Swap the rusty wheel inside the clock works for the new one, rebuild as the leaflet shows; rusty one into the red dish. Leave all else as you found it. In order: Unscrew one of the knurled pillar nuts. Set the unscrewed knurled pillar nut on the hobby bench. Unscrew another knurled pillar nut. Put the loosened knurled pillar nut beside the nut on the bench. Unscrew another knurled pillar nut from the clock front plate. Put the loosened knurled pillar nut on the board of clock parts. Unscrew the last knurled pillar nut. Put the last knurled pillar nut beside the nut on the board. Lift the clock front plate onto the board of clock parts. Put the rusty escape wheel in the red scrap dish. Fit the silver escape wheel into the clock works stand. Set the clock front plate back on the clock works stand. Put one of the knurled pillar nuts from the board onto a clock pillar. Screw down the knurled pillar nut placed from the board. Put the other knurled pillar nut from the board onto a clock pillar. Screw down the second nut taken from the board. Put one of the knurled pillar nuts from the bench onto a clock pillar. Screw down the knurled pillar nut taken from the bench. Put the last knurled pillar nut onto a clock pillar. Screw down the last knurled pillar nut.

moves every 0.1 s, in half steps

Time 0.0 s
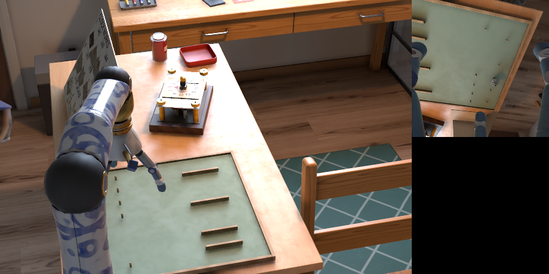C536 R452737533500600500401500512142t500418647i571541647m429541647e449668452

hold
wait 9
R500496500
R500488500e500488500
R500476500e500474500
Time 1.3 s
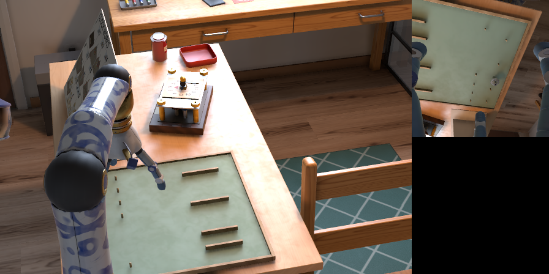C536 R452735533500600500401500512142t500418647i571541647m429541647e449667452

R500466500e500462500
R500456500e500458500
R500446500e500458500
R500446500e500458500
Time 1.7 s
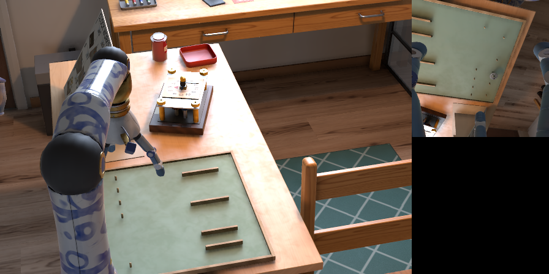C536 R452725533500600500401500512142t500418647i571541647m429541647e449659452

R500456500e500458500
R500460500e500458500
R500458500e500458500
R500458500e500458500
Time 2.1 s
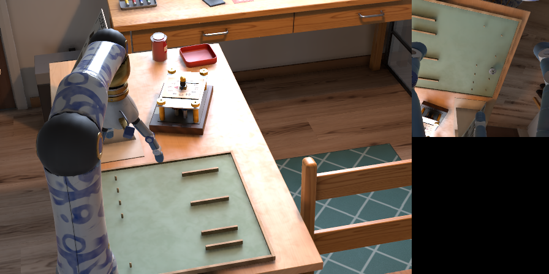C536 R452716533500600500401500512142t500418647i571541647m429541647e449650452

R500458500e500458500
R500460500e500458500
R500458500e500458500
R500458500e500458500
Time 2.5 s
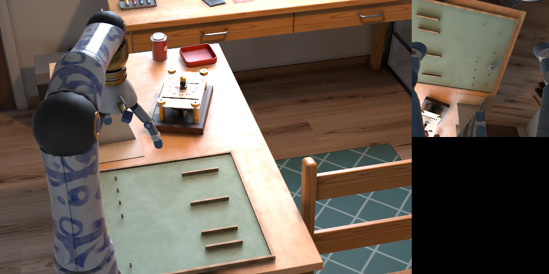C536 R452707533500600500401500512142t500418647i571541647m429541647e449641452

R502458501e500458500
R502460501e500458500
R500460500e500458500
R500460500e500458500
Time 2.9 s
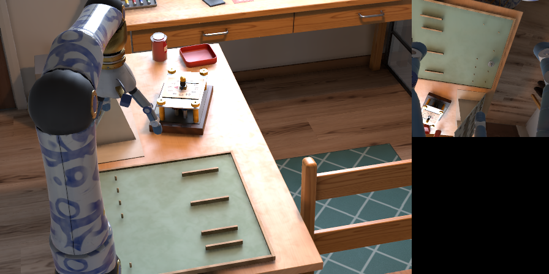C536 R452698533500600500401500512142t500418647i571541647m429541647e449631452

R500464500e500458500
R500472500e500462500
R500484500e500478500
hold
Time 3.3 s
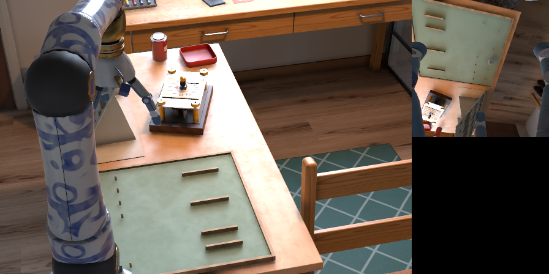C536 R452693533500600500401500512142t500418647i571541647m429541647e449624452

hold
hold
B499502497
B496504490
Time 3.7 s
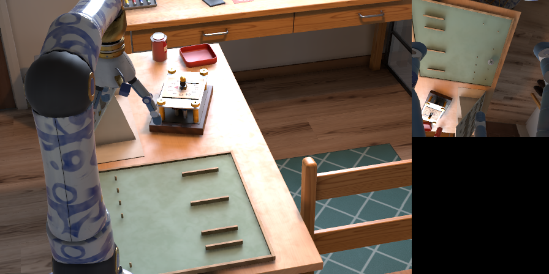C536 R453693533500600500401500512142t500418647i571541647m429541647e448624452

R498500499 B493508483
B491511477
B488514470
B485517463
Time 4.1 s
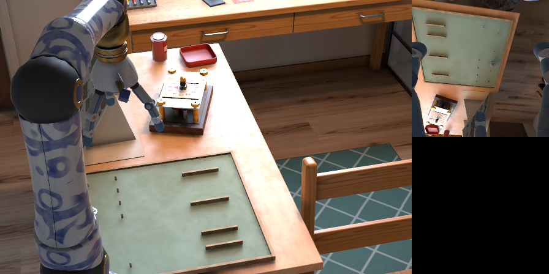C536 R455693529500600500402500520142t500418647i571541647m429541647e445624448

B483520458
B481524451
B480526446
B478528442
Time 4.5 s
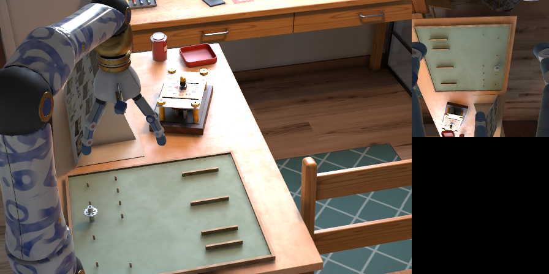C536 R457693519500600500406500535142t500418647i571541647m429541647e436624442

B476531437
B475533433
B474535429
B472536427
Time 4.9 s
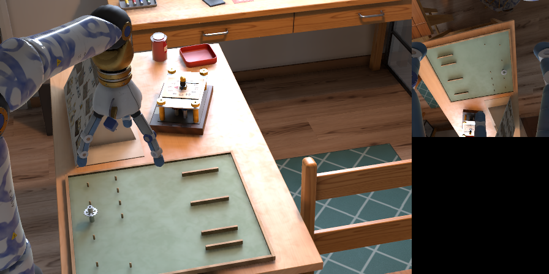C536 R458693507500600500415500553142t500418647i571541647m429541647e422624436

B472536426
B472537424
B472537424
B471538423
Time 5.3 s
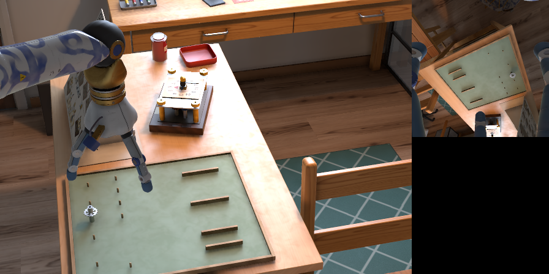C536 R457693492500600500430500571142t500418647i571541647m429541647e405624431

B471538423
B472536426
B473535427
B474534430
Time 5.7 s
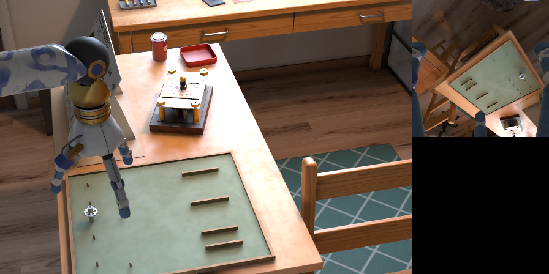C536 R452693479500600500447500585142t500418647i571541647m429541647e388624431

B474533433
B475531436
B478529441
B480526446
